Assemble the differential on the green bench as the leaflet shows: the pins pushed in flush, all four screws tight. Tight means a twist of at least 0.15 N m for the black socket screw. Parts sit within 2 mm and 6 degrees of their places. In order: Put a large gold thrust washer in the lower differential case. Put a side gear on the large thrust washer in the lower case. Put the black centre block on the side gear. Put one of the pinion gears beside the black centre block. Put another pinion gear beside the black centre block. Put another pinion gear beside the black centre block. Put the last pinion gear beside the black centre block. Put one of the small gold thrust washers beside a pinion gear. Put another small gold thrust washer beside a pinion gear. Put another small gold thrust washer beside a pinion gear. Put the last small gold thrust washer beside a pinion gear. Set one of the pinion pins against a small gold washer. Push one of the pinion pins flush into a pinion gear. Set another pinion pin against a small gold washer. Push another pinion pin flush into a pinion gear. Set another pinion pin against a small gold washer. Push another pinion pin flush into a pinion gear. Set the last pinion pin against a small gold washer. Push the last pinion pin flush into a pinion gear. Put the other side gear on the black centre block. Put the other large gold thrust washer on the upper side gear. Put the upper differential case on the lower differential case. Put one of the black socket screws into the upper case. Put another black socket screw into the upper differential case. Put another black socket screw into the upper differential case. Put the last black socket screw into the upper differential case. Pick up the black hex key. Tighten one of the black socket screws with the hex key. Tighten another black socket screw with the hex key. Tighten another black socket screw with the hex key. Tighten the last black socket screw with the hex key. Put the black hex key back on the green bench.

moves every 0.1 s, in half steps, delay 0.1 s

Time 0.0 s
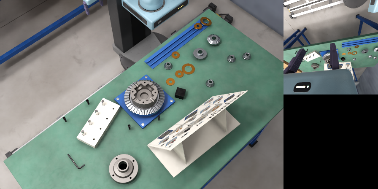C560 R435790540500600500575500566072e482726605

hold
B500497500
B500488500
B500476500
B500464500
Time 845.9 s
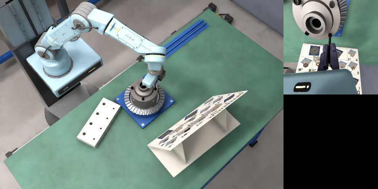C560 R499817445500600499553500585005e429748482

R500504500
R500504502
R500504502
hold
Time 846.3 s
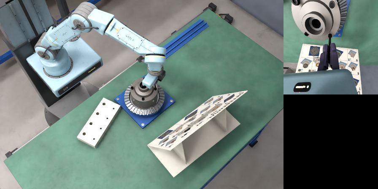C560 R499818445500600499553501585005e429748482

R500502500502500500500
R500504500
R500504500
R500500500
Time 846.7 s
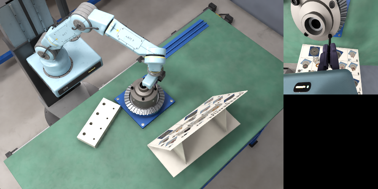C560 R499818445500600500553500585005e429748482

hold
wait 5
R500500502500516500500
R500502502500542500500
R502504502500560500500
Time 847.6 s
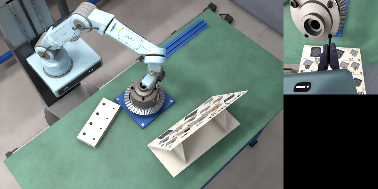C560 R499818445500600499566500576005e429748483

R502506500502566500500
R500506500502566500500
R500506500502566500500
R502506500502568502500
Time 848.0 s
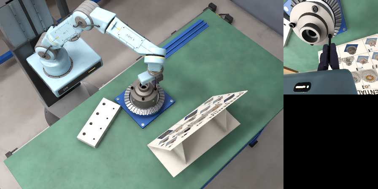C560 R500819445501600499594499535005e431749486

R502504500502568502500
R502504502500566502500
R500504500500566500500
R500504500502566500500
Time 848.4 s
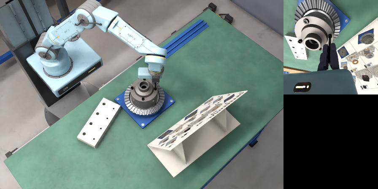C560 R500819445500600499600500490005e433750488

R500504500502566500500
R500504500502568500500
R500504500502568500500
R500504500502568500500
